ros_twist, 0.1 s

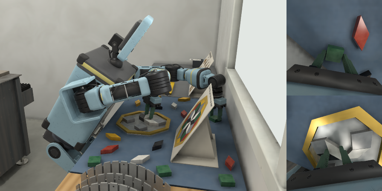R 307 44 889, -16 3 -99, 70 -70 -13, 34. L 672 130 875, 6 6 -100, -64 77 0, 53. Base. Camera 534 -1294 1464, -18 93 -32, 98 19 1

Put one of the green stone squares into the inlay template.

right_twist: {linear: {x: 0.000, y: 0.000, z: 0.000}, angular: {x: 0.00, y: 0.00, z: 0.00}}
right_gripper: {position: 0.024}
left_twist: {linear: {x: 0.000, y: 0.000, z: 0.000}, angular: {x: 0.00, y: 0.00, z: 0.00}}
left_gripper: {position: 0.040}
cmd_vel: {linear: {x: 0.000, y: 0.000}, angular: {z: 0.00}}
